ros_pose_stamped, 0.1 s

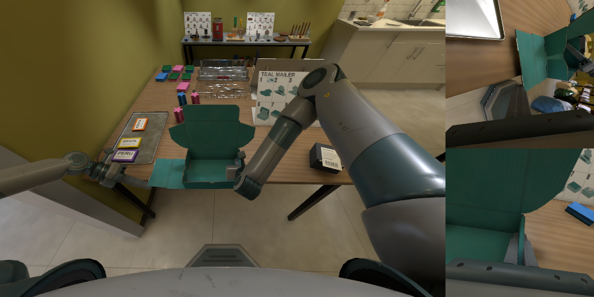R 542 -75 809, 79 0 -62, 1 -100 0, 9. L 424 329 787, 1 -71 -71, 0 -71 71, 0. Base. Head 0 50. Camera 131 3 1400, 64 0 -77, 0 -100 0
right_pose: {position: {x: 0.5419, y: -0.0755, z: 0.8092}, orientation: {x: -0.899, y: -0.003, z: -0.438, w: 0.000}}
right_gripper: {position: 0.0091}
left_pose: {position: {x: 0.4241, y: 0.3291, z: 0.7874}, orientation: {x: 0.924, y: 0.002, z: 0.005, w: 0.383}}
left_gripper: {position: 0.0000}
base: {forward: 0.0000, left: 0.0000, turn_left: 0.000}
head: {pan: -0.001, tilt: 0.873}

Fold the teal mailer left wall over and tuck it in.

right_pose: {position: {x: 0.5420, y: -0.0753, z: 0.8068}, orientation: {x: -0.899, y: -0.003, z: -0.438, w: 0.000}}
right_gripper: {position: 0.0004}
left_pose: {position: {x: 0.4280, y: 0.3193, z: 0.8211}, orientation: {x: 0.923, y: 0.003, z: 0.007, w: 0.384}}
left_gripper: {position: 0.0002}
